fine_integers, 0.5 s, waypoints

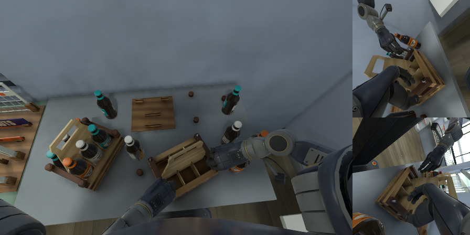R 268 -179 147, 40 11 -91, -36 93 -5, 30, tips 15 24 125, 24 69 125, 6 69 125, -10 40 66, -22 39 60. L 177 37 131, 38 11 -92, -42 91 -6, 30, tips 15 -24 125, 24 -69 125, 6 -70 125, -10 -40 66, -21 -39 59. Base. Head -6 60. Camera 97 -8 773, 49 -5 -87, -10 -99 0
26757,-17883,14665,-5165,26637,408,2980,1500,2440,12465,2363,6934,12520,596,6906,12508,-965,4041,6641,-2155,3901,5992,17684,3726,13082,-6016,26650,365,2988,1519,-2442,12455,2359,-6894,12521,644,-6967,12549,-965,-4049,6627,-2101,-3908,5921,0,0,0,-1003,10496

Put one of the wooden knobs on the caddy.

26742,-17865,14677,-5167,26640,400,2996,1517,2449,12466,2358,6877,12517,593,6913,12505,-968,4046,6559,-2129,3905,5947,19010,8990,13765,-10524,26822,514,2986,1537,-2478,12408,2355,-6820,12518,641,-6972,12546,-966,-4052,6638,-2084,-3908,5927,10,3,0,-1016,10489
